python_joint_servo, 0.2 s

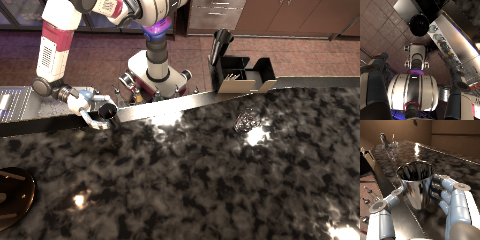R joints 156 31 -70 105 89 -91 -53, 414 -596 118, 92 31 -26, 32 -95 0, 48, tips 0 -36 145, 23 30 146, 0 30 147, -23 29 146. L joints 148 2 84 57 142 115 -25, 389 -21 366, 0 0 -100, 0 -100 0, 126, tips 0 76 145, 23 -74 147, 0 -74 147, -23 -74 147. Torso joints 246. Camera 760 -663 744, -23 34 -91, 74 67 7
right.servo_j([2.716, 0.545, -1.223, 1.835, 1.560, -1.586, -0.923])
right.gripper.move(0.048)
right.move_thumb(0.000, -0.036, 0.145)
right.move_index(0.023, 0.030, 0.146)
right.move_middle(0.000, 0.030, 0.147)
right.move_ring(-0.023, 0.029, 0.146)
left.servo_j([2.591, 0.032, 1.471, 1.001, 2.480, 2.008, -0.439])
left.gripper.move(0.126)
left.move_thumb(0.000, 0.076, 0.145)
left.move_index(0.023, -0.074, 0.147)
left.move_middle(0.000, -0.074, 0.147)
left.move_ring(-0.023, -0.074, 0.147)
torso.move(0.246)

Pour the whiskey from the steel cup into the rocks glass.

right.servo_j([2.696, 0.492, -1.145, 1.834, 1.587, -1.550, -0.889])
right.gripper.move(0.034)
right.move_thumb(0.000, -0.021, 0.142)
right.move_index(0.023, 0.021, 0.144)
right.move_middle(0.000, 0.021, 0.145)
right.move_ring(-0.023, 0.021, 0.145)
left.servo_j([2.592, 0.031, 1.472, 0.998, 2.480, 2.010, -0.440])
torso.move(0.245)
